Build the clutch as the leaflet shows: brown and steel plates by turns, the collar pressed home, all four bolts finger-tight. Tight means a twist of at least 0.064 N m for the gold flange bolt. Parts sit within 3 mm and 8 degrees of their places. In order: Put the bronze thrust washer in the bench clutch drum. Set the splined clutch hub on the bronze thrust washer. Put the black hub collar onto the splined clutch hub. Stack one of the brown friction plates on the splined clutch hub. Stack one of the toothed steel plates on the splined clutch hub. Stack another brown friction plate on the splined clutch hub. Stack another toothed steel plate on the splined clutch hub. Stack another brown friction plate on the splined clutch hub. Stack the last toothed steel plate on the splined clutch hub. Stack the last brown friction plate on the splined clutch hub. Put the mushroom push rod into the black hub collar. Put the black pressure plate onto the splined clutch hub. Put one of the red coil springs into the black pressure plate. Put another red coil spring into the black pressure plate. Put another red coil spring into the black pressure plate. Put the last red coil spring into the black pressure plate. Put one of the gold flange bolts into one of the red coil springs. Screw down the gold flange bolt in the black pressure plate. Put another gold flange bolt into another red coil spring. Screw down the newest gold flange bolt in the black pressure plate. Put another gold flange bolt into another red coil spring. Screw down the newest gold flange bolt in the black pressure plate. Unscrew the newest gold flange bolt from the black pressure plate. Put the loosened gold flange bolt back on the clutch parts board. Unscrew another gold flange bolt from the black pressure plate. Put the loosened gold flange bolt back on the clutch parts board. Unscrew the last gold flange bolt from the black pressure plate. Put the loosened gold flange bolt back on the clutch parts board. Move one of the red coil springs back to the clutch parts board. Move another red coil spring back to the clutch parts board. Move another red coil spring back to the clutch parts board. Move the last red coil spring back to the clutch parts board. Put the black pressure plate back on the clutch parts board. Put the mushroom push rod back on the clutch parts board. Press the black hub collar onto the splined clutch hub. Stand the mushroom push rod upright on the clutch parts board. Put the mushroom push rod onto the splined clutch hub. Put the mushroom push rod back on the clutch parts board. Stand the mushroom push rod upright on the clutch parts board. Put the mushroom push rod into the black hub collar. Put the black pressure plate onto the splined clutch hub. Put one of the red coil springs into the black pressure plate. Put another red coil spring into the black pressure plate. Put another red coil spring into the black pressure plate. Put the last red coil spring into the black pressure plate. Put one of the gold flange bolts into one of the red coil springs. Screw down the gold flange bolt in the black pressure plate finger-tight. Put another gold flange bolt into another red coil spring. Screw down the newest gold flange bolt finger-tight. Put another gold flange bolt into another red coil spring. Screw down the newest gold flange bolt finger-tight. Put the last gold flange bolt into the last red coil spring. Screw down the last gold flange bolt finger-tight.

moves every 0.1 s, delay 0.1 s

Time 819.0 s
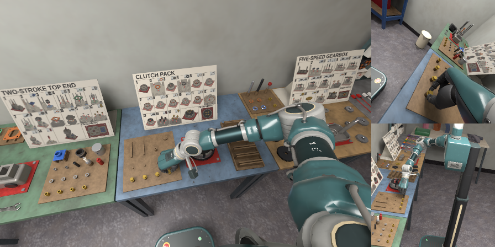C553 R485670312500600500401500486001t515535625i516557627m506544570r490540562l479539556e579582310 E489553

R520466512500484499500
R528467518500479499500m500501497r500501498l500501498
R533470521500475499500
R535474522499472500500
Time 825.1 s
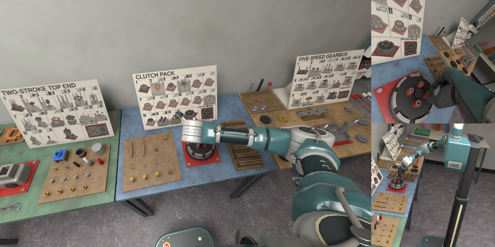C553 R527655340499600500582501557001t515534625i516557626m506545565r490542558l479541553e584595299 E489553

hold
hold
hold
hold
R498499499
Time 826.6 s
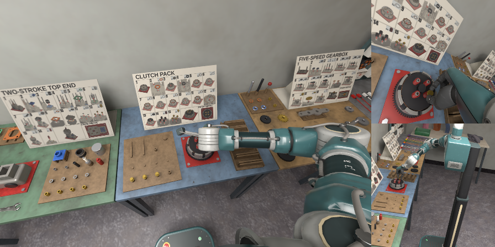C553 R526655340501600499510501599006t515531625i516560626m506545565r490542558l479541553e601581292 E489553

R500499498500449500500t500498499i499504499m500499504r500500504l500499502e524471485
R500500499500452501500m500500502r500500504l501498503
R500499500500460501500t500501500i500499500m500500502r500500502l501498503
R500499500500470501500m500500502r500500502l501499503
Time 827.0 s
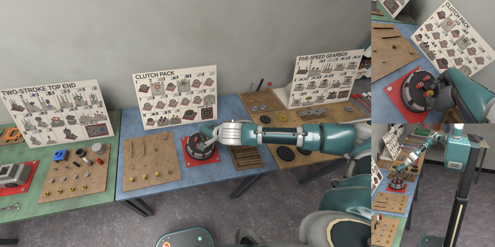C553 R526655340501600500441501581011t515529624i515565625m506544569r490542562l479539556e608570289 E489553

R499499499500475501500m500500502r500500502l500500502e497478510
R499500499500477500500m500500502l500500502
R500499499500477500500m500500502r500499501
R500500499500479500500m500500502l500500501
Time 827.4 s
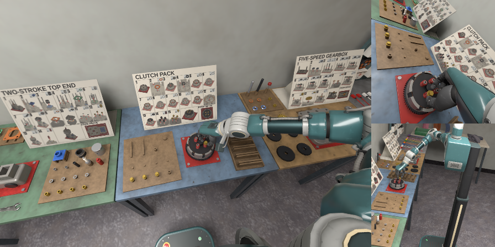C553 R526655340500600500418500557009t515529625i515564625m506543571r490542564l479539558e607564292 E489553

R500499500500480499500m500500502r500499501e494497507
R499499498500480499500
R498499497500479500500e500518497
R498499498500478500500e499522497
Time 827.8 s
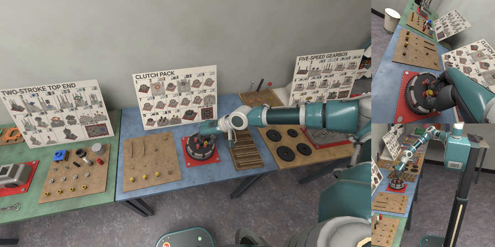C553 R526655340501600500403500525009t515529625i515564625m506543574r490541566l479539559e604563295 E489553

R499500498499468500500e493525502
R499500498499455500500
R499500499500448500500
R499499500500446500500
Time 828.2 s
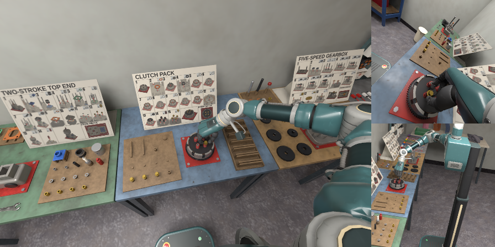C553 R526655340500600500402500481009t515529625i515564625m506543574r490541566l479539559e601570298 E489553

R499499499500446499500e462506528
R500499499500446499500
R500500499500446499500e459501525
R500501499500446498500
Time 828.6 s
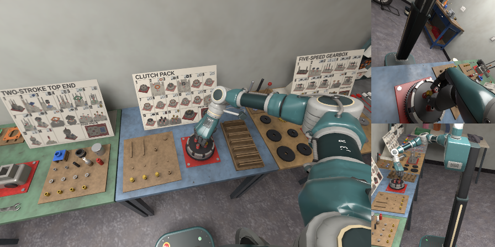C553 R526655339499600500453499412009t515529625i515564625m506543574r490541566l479539559e582574311 E489553

R500500500501446498500e463496519
R501500500501447498500e467489517
R501499501501464498500
R501499501501485499500
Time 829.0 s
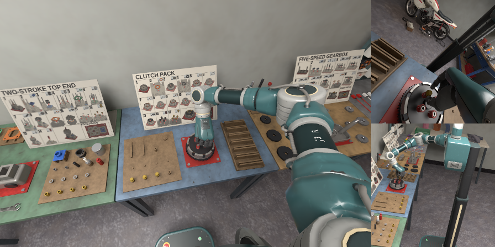C553 R526655339499600499527499404009t515529625i515564625m506543574r490541566l479539559e570571317 E489553

R501500500
hold
hold
hold
